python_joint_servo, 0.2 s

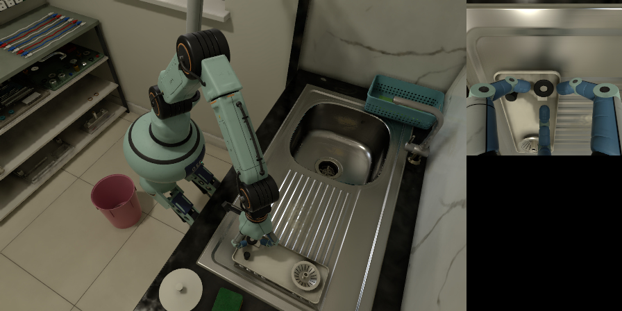R joints 31 24 100 7 47 -95, 411 -253 859, 0 0 -100, 50 87 0, 44, tips 0 -32 135, 25 15 132, -25 15 132. Torso joints 182. Base. Camera 548 -624 1714, -31 56 -77, 88 47 -1
arm.servo_j([0.535, 0.421, 1.741, 0.127, 0.825, -1.659])
arm.gripper.move(0.044)
arm.move_thumb(0.000, -0.032, 0.135)
arm.move_index(0.025, 0.015, 0.132)
arm.move_middle(-0.025, 0.015, 0.132)
torso.move(0.182)
base.move(0.000, 0.000, 0.000)

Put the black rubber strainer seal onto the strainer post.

arm.servo_j([0.534, 0.429, 1.745, 0.128, 0.813, -1.662])
arm.move_thumb(0.000, -0.031, 0.133)
arm.move_index(0.026, 0.015, 0.133)
arm.move_middle(-0.026, 0.015, 0.133)
